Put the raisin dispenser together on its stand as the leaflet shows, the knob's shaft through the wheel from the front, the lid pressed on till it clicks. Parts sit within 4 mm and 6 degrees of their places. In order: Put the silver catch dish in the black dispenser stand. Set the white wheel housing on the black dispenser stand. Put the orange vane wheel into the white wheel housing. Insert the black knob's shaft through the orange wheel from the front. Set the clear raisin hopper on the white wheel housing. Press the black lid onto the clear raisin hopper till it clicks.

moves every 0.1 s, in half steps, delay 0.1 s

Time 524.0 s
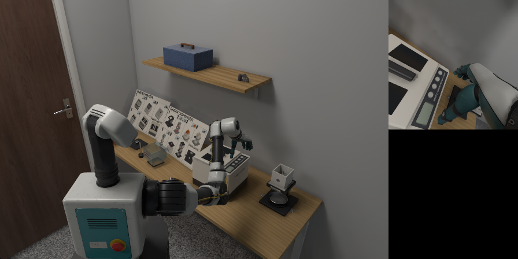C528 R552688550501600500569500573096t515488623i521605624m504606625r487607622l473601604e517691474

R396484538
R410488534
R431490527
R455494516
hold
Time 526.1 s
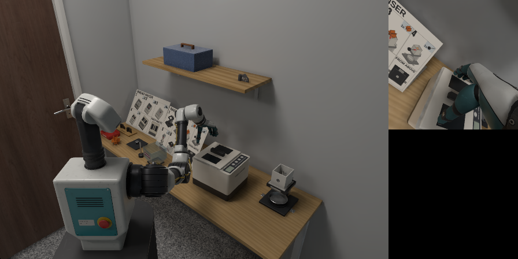C528 R511686584500600500568500574096t515488623i521605624m504606625r487607622l473601604e476689511

B548537503
B550538503
B551539503
B551540503
B551540503
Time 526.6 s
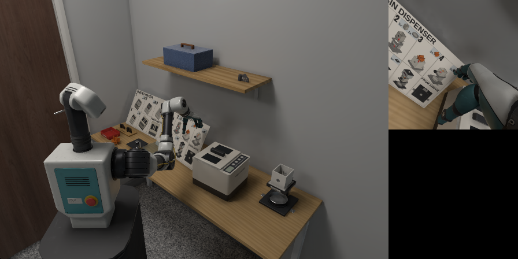C528 R490686610500600500567500574096t515488623i521605624m504606625r487607622l473601604e455689537

B552540503
B551539502
B551539502
B549538503
B548537503
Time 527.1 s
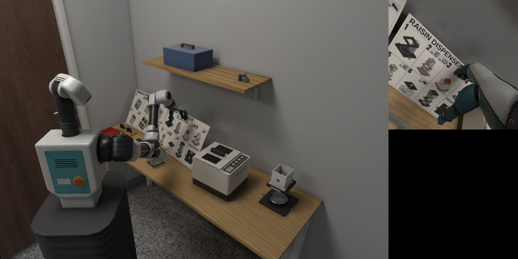C528 R469686634500600500566500575096t515488623i521605624m504606625r487607622l473601604e438689558

B546535503
B543533502
B540531502
B536528502
R500496496500500500500 B533526502
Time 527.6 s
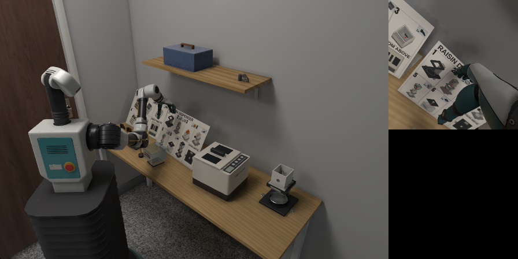C528 R447686660501600500566500575096t515488623i521605624m504606625r487607622l473601604e416689584

B530523501
B526519501
B521516501
B516513501
R498494495 B512509501
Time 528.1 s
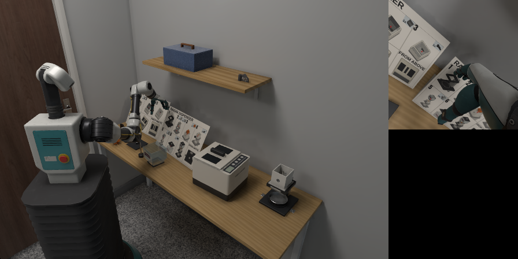C528 R436686673500600499565500576096t515488623i521605624m504606625r487607622l473601604e407689595

B507505501
hold
hold
hold
hold
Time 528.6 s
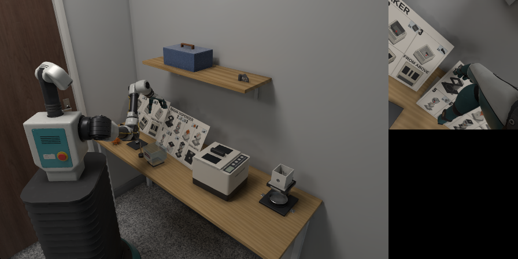C528 R434686675500600499565500576096t515488623i521605624m504606625r487607622l473601604e404689599

hold
hold
Ri501500500r500496501
Ri502500500m501500500r500476499l500491504
Ri503501500m502500500r501442481l504460502
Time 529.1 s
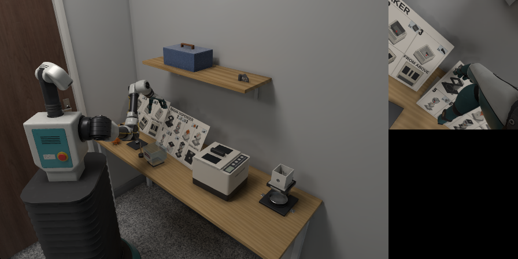C528 R433686676500600499565500576096t515488623i521605624m504606625r487604622l473601604e403689599

Rm502500500r502441455l507440478
Rr503463450l505452454
Rl502481458
Rl500500477
Rl500500495
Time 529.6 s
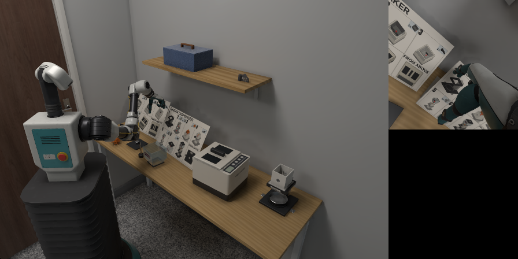C528 R433686676500600499565500576096t515488623i524606624m506606625r490540572l479538568e403689599

R492500497500502500500t500501500i500496501m500499500r500500496l501500496
R471512500497506503500t500509503i500492503m500495501
R446528502495512509500t500505501i500492501m500495500
R421544505492516512500t500505501m500496500
R404554506491520515500t500503499m500490499
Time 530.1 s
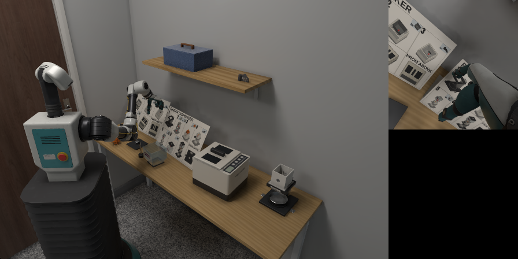C528 R429689676498600498568503573092t515494625i524599626m506603626r490540566l479539560e400690599

R397558504490522517500t500504500i500496500m500496500
R401558503490524517500t500511500i500495500m500489500
R403558504488524518500t500505500i500495500m500495500
R402558507488524518500t500511500i500489500m500488500
R399556505490524517500t500503500i500497500m500498500
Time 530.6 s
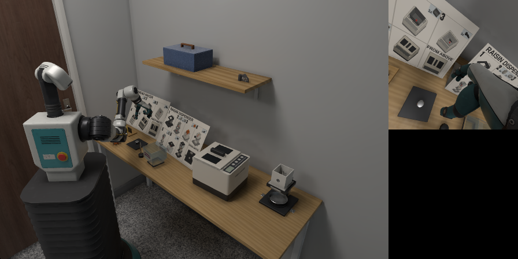C528 R403704677482598491579520557072t515504625i524592625m506590625r490540566l479539560e382691599

R399558504490522517500t499500500i500499500m500499500
R399558504490522517500t500509500i500490500m500495500
R399558504490524517500t500510500m500488500
R397558504490524517500t500510500i500489500m500488500
R398558502490522517500t500510500i500488500m500488500
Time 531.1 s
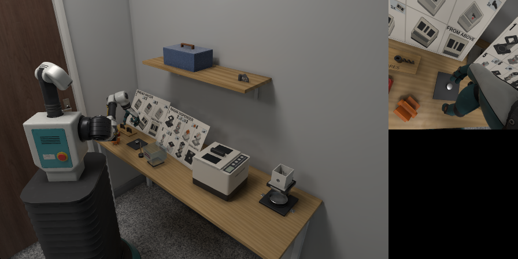C528 R381717679467594488585535541052t515513625i524579626m506582626r490540566l479539560e372689598

R402558500490522517500t500509500i500489500m500489500
R411554498491520515500t500510500i500494500
R429540497494516511500t500504500i500494500m500494500
R448526497497512508500t500505500m500496500
R470512496t500505499i500497499m500497499
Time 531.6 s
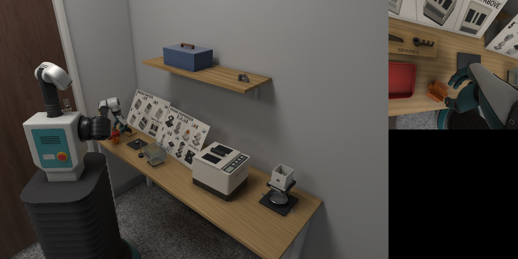C528 R357732679453587488585549522025t515526625i524565626m506565626r490540566l479539560e363684599

Rt501513497i499494498m500494498r500501498l500500498
Rt500502500i500501500m501500500r500501500l500500499
Ri500501501r500500501l500500501
Rm500503501r500500501l500500501
R503508501498500501500
